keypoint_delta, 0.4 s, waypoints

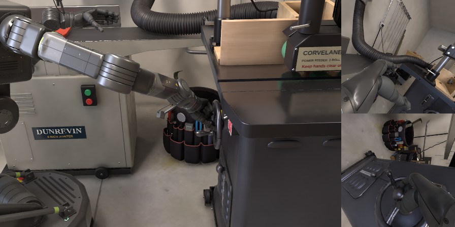R 132 734 1175, 66 72 -23, 6 25 97, 12, tips 10 29 123, 18 65 124, 6 49 65, -10 43 56, -22 42 51. L -258 424 1484, 89 31 -33, -41 22 -88, 96, tips 15 12 123, 21 -106 124, 4 -106 125, -13 -107 122, -28 -104 102. Camera 1368, -1 50 87, 100 2 0

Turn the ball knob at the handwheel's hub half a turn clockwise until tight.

R509508475498513530497502508t510542479i504467482m500497500r500501500l500500500 L500499500499501500499501500
